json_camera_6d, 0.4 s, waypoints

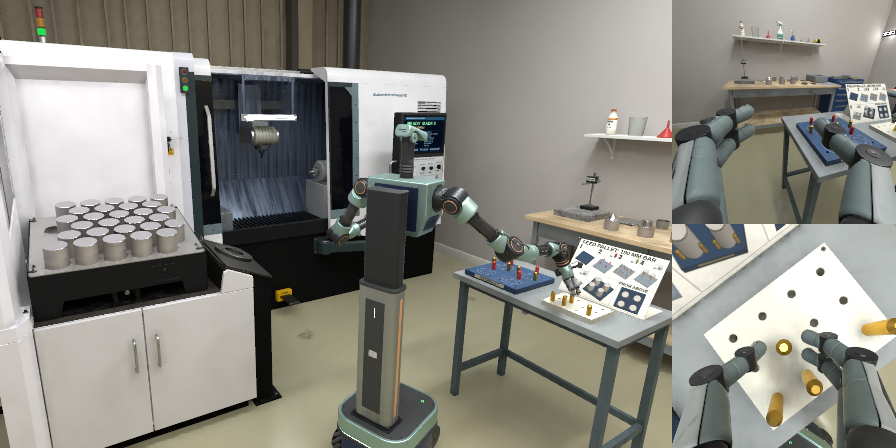R 1143 324 2175, 42 89 20, -6 25 -97, 38, tips 0 -28 146, 12 27 147, -12 27 147. L 479 -61 2661, 97 -5 25, 25 26 -93, 66, tips 0 42 145, 12 -41 147, -12 -41 147. Base. Camera 926, 2 -97 -25
{"right": {"position": [1.143, 0.324, 2.175], "rotation": [0.907, -0.390, -0.157, -0.060, 0.250, -0.966], "gripper": 0.038, "thumb": [0.000, -0.028, 0.146], "index": [0.012, 0.027, 0.147], "middle": [-0.012, 0.027, 0.147]}, "left": {"position": [0.479, -0.061, 2.661], "rotation": [0.016, -0.965, -0.263, 0.254, 0.259, -0.932], "gripper": 0.066, "thumb": [0.000, 0.042, 0.145], "index": [0.012, -0.041, 0.147], "middle": [-0.012, -0.041, 0.147]}, "base": [0.000, 0.000, 0.000]}

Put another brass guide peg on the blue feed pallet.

{"right": {"position": [1.143, 0.343, 2.181], "rotation": [0.903, -0.395, -0.166, -0.068, 0.250, -0.966], "gripper": 0.038, "thumb": [0.000, -0.028, 0.146], "index": [0.012, 0.027, 0.147], "middle": [-0.012, 0.028, 0.147]}, "left": {"position": [0.479, -0.061, 2.661], "rotation": [0.015, -0.965, -0.263, 0.254, 0.258, -0.932], "gripper": 0.067, "thumb": [0.000, 0.043, 0.145], "index": [0.012, -0.041, 0.146], "middle": [-0.012, -0.041, 0.146]}, "base": [0.000, 0.000, 0.000]}
